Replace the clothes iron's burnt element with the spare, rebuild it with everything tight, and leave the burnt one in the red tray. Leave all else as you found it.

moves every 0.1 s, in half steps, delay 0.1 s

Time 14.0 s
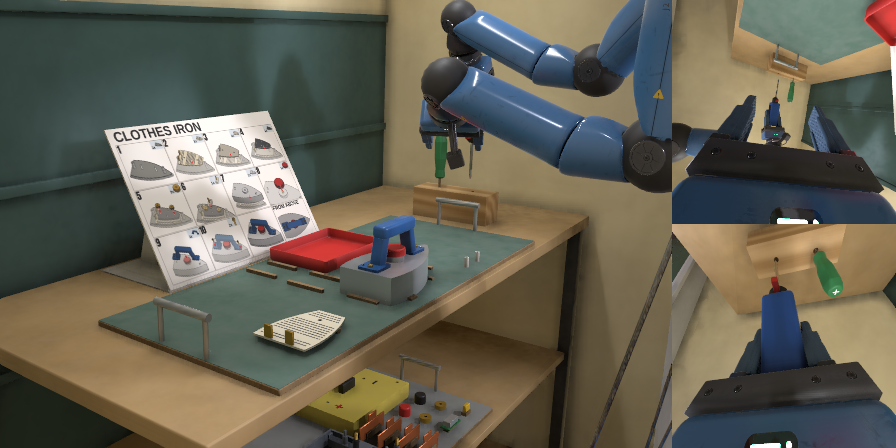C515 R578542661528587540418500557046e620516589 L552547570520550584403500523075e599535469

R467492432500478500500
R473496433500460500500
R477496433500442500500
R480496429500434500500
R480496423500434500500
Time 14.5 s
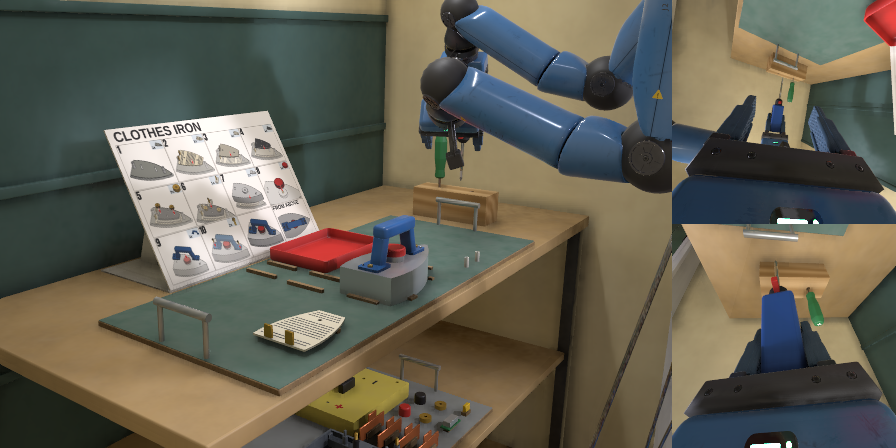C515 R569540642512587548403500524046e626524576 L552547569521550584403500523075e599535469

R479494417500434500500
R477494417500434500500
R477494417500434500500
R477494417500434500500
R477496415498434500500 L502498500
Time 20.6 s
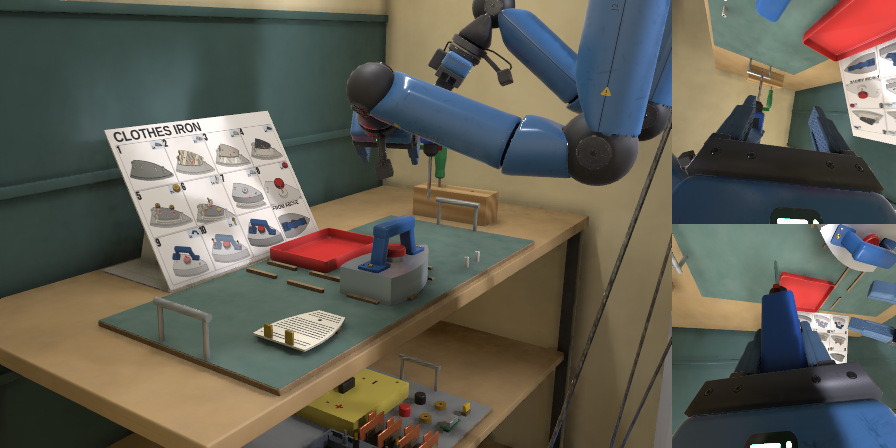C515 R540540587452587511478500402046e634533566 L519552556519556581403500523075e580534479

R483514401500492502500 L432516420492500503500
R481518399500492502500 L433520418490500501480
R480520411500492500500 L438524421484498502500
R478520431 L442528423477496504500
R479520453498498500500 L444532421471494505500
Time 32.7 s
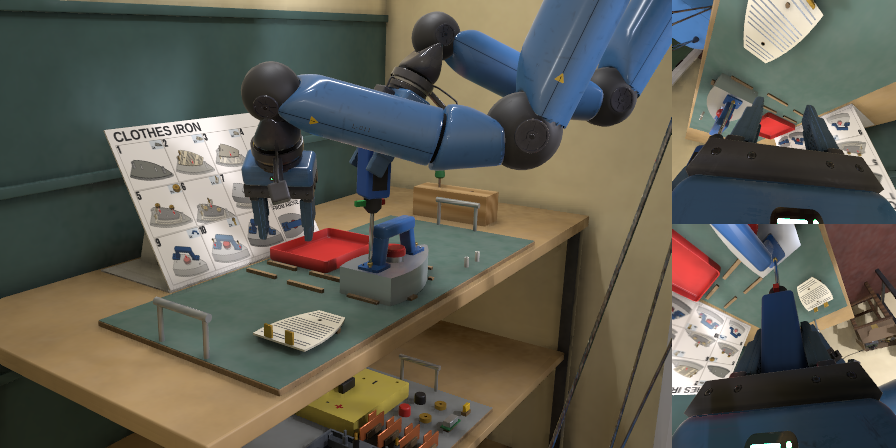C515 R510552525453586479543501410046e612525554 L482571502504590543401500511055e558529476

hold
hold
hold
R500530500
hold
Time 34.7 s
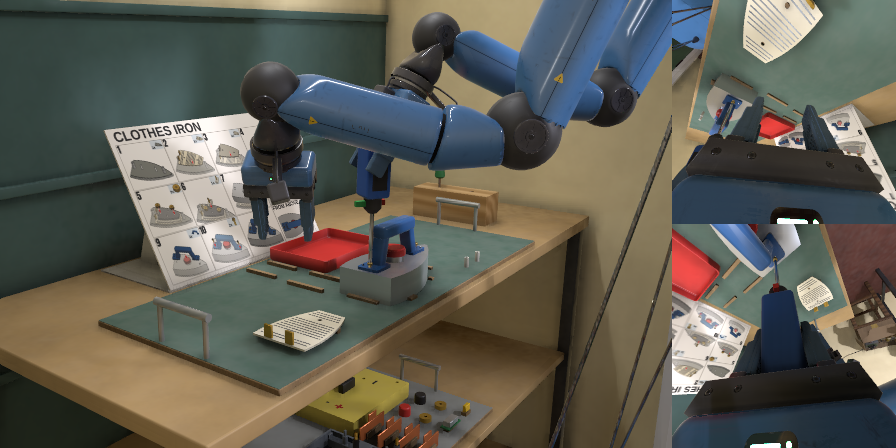C515 R511552525453586479543501410046e612525554 L481571502504590543401500511055e558529476

hold
hold
hold
hold
hold
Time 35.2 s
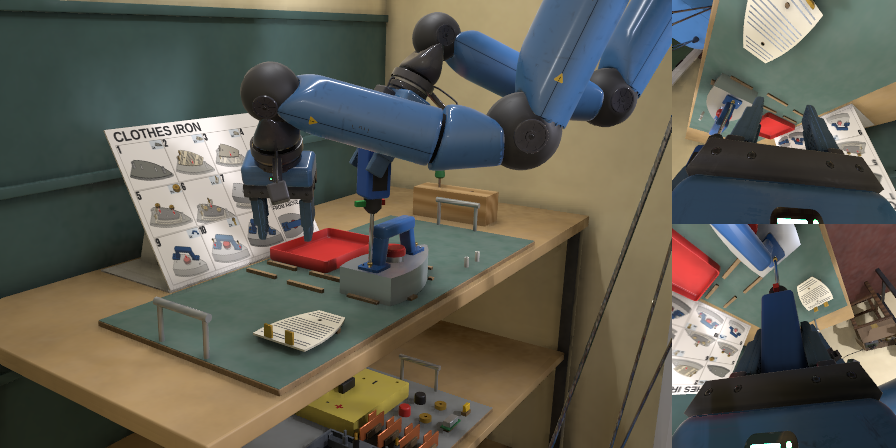C515 R511552525453586479543501410046e612525554 L481571502504590543401500511055e558529476

hold
R502510500
R502492500
R500468498
R500440498
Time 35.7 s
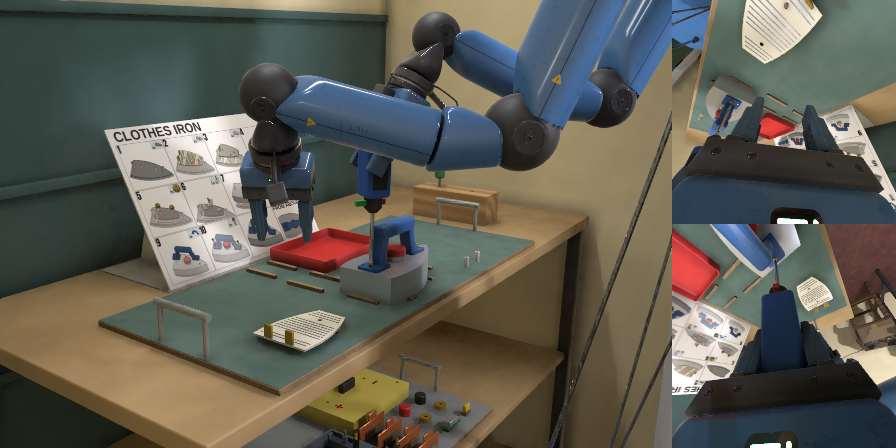C515 R510549525454586479543500410046e611525554 L481572502505590543401500511055e558530476

R502422500
R504418504
R512434519500504500500
R522458537500508500500
R540482561500514500500
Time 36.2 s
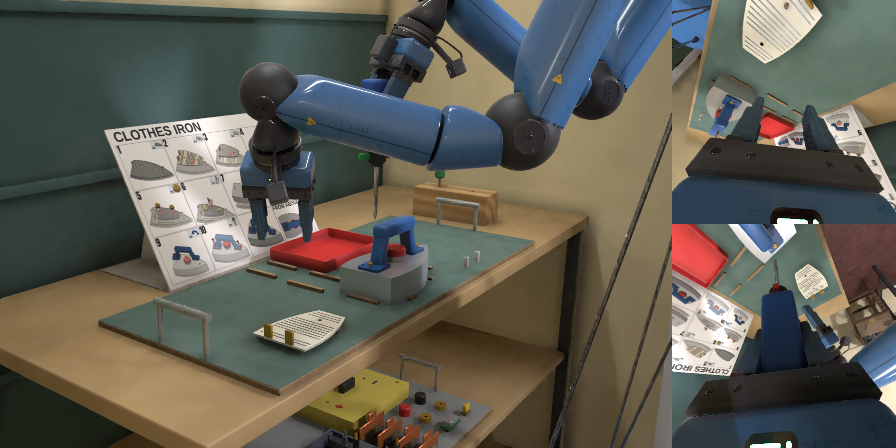C515 R513531529454586480541500409046e607523554 L481571502505590543401500511055e558529476

R553498580500520500500
R562506591500522500500
R566506596500522500500 L504498502
R564506596500522500500 L513500510496504502500
R562504593500524500500 L526500521492508503500
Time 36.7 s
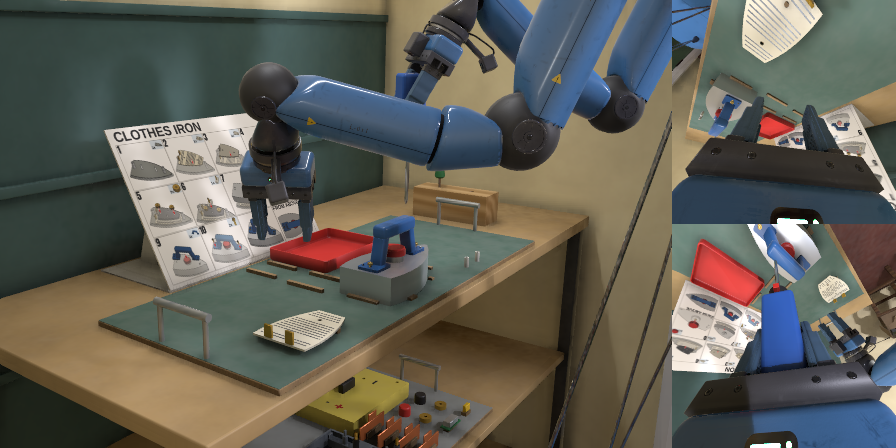C515 R529532553450586489522500402046e622530562 L482571503505591541401500512055e558530477

R564506594500524500500 L542502537489514505500
R566506596500524500500 L555504550485518506500
R564506598500522498500 L568504562481522506500
R564504596502522498500 L575506569479526508500
R562504595502524500500 L577506571479526508500
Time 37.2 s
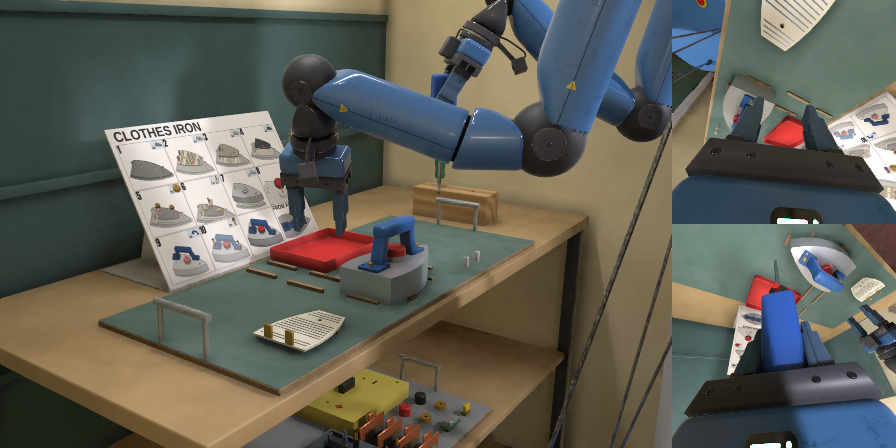C515 R546534579450586500500500400046e636533567 L498572517505597526405497530055e570533481

R560506595500524500500 L576504573481526508500
R560506595500524500500 L574504573481526508500
R562506595502524500500 L571504570481526506500
R564506596502524500500 L566502560481522506500
R564506594500524498500 L557500549485518504500
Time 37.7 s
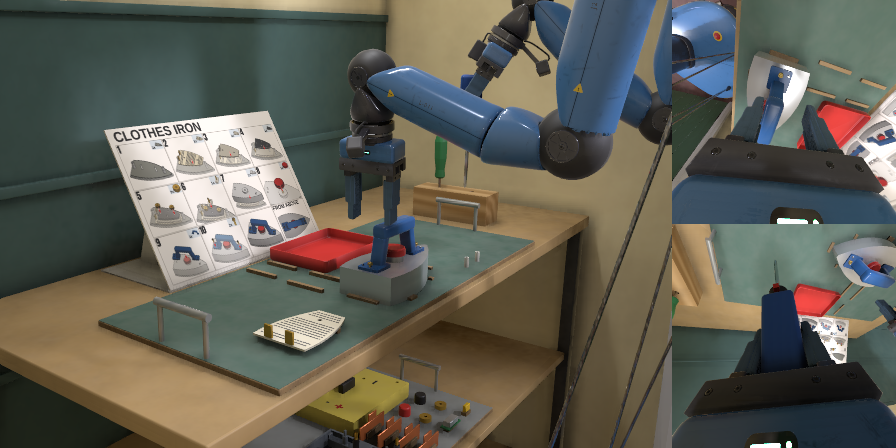C515 R563535605450586511478500402046e646535567 L518573536501600505415498553055e578534485

R564506594500524498500 L542500537490514503500
R562506591502522500500 L527500525494510501500
R557506585502520500500 L513500511
R550504572502518500500 L504500502
R536502552500514500500 L500500500500500500500
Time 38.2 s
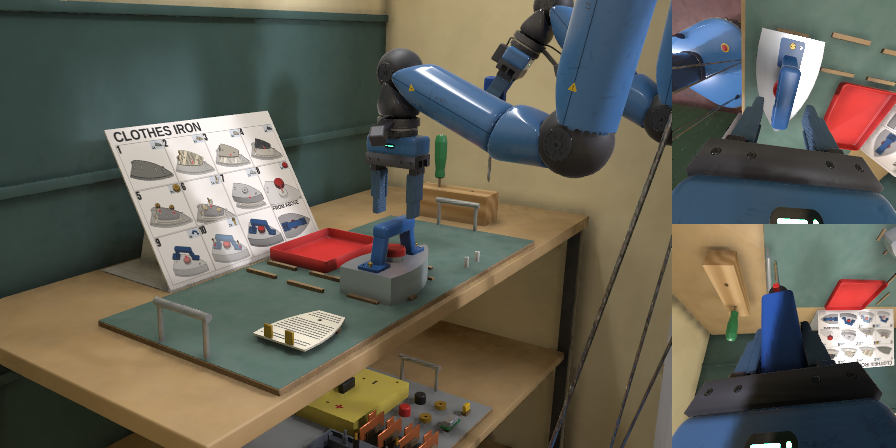C515 R579537629453586520460500408046e648535568 L525573542500600500419500559055e579534486

R525500533500510498500
R512498515
hold
hold
hold
L500512496
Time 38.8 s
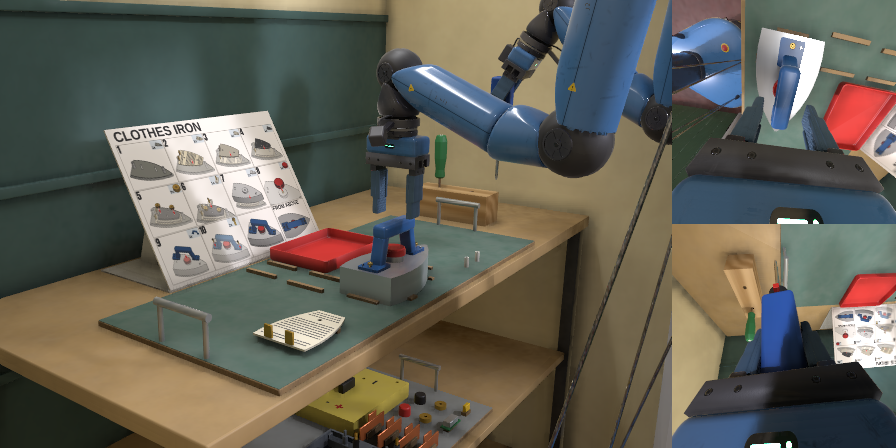C515 R582537633455587522456500410046e647535569 L524574542500600500419500559055e579534486

L499526494
L498534496
L500538498
L500534498
L500524498
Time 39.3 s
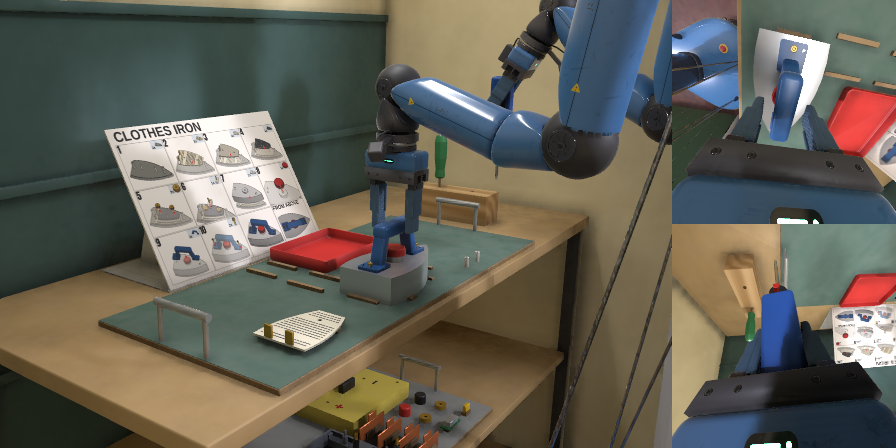C515 R582537633455587522456500410046e647535569 L524582542500600499419500559055e580534485

L500512500
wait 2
L500498498500500500460
L500498498500500500460
L500500500500500500460
L500500500
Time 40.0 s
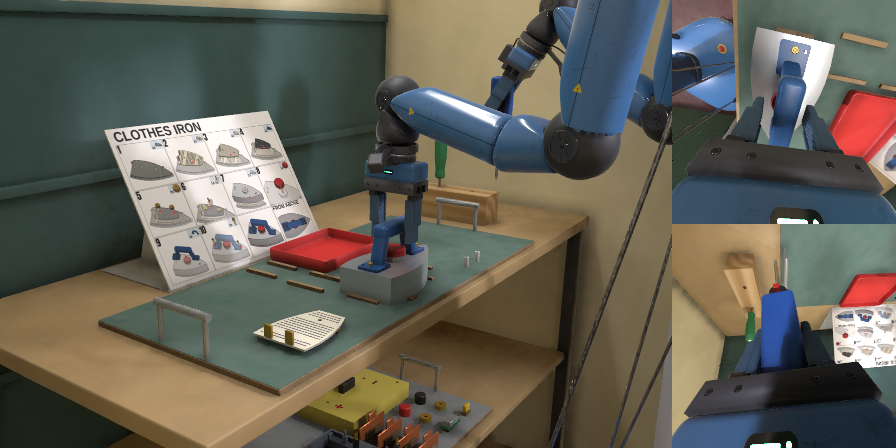C515 R582537633455586522456500410046e647535569 L524584542500600500419500559055e580534485

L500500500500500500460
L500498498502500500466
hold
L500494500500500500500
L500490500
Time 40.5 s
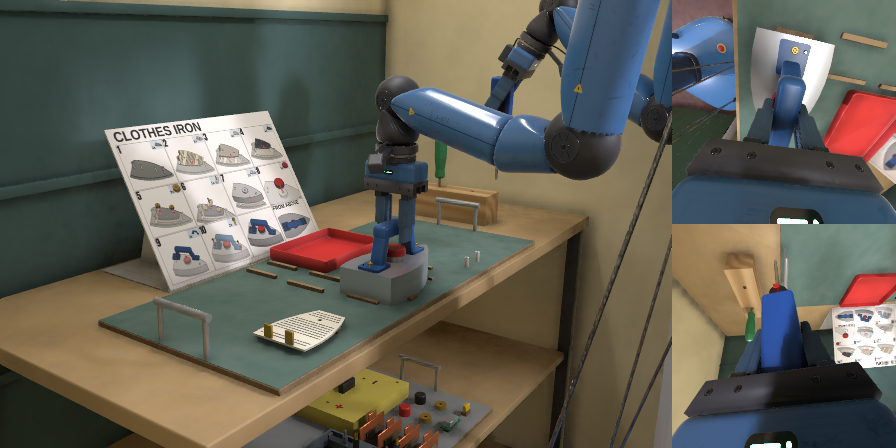C515 R582537633455586522456500410046e647535569 L524584541500600500419500559032e580534485

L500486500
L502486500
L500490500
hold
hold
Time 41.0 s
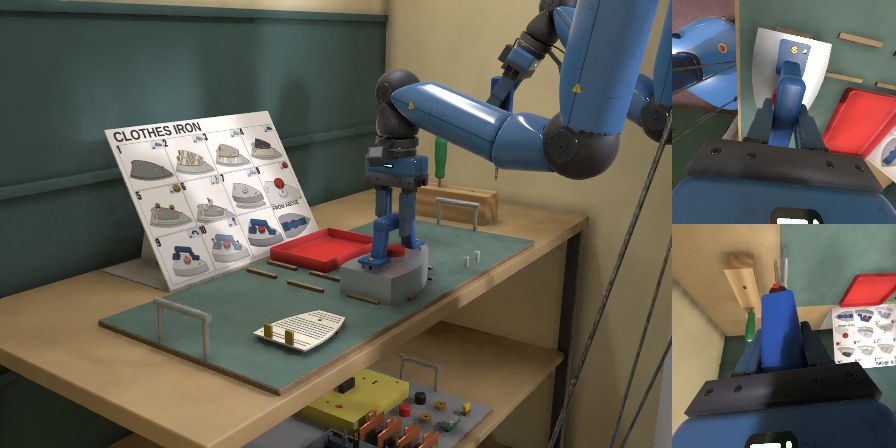C515 R582537633455586522456500410046e647535569 L524581542500600500419500559033e580534485

hold
hold
L500484500
L500468500
L497458494500496500500
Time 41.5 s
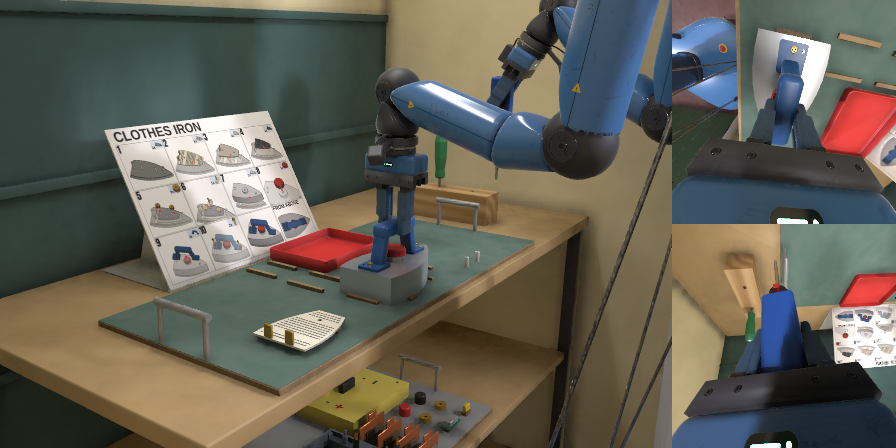C515 R582537633455587522456500410046e647535569 L524579542500600500419500559027e579534485

L492448485500490502500
L482456464500472502500
L473474439500452500500
L460490421500436500500
L453496412500430500500
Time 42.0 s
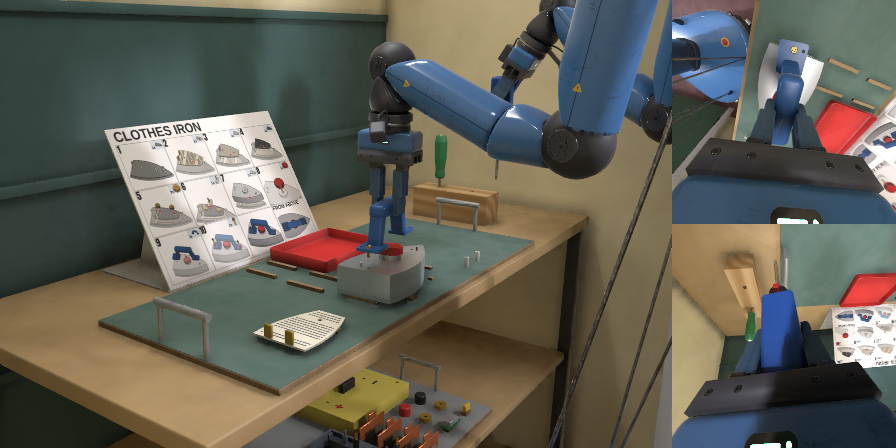C515 R583537633455586522456500410046e647535569 L519570532500600500406500535027e579534483

L448498408498428500500
L446498407498426500500
L448498410498426500500
L450500410498426500500
L452500408500426500500
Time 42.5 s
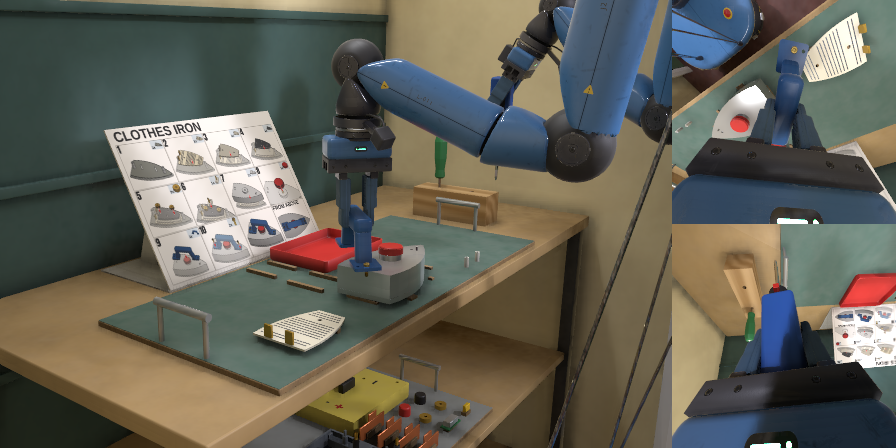C515 R582537633455587522456500410046e647535569 L504570507500600500406500466027e576534480

L452500406500426502500
L450500406498426502500
L450500406498426500500
L450498408498426500500
L452500408498428500500
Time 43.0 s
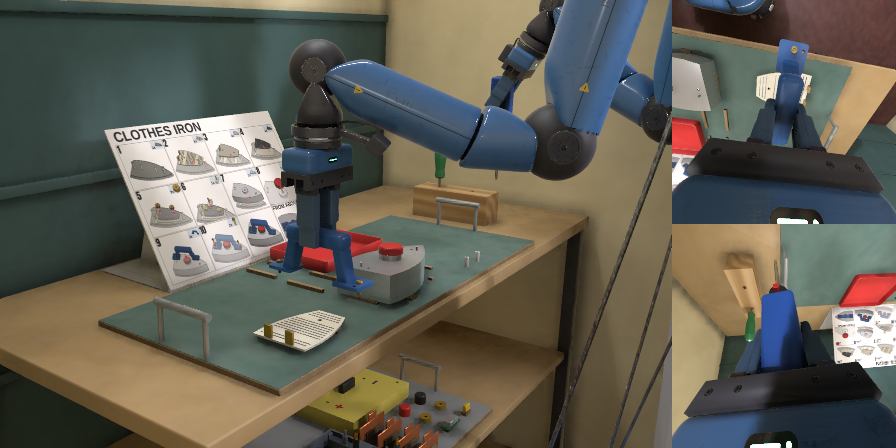C515 R582537633455586522456500410046e647535569 L491570481500600500451500413027e566532477

L455502416500434500500
L460508429500444500500
L471528451498460502500
L483550470498478502500
L491564487500490500500
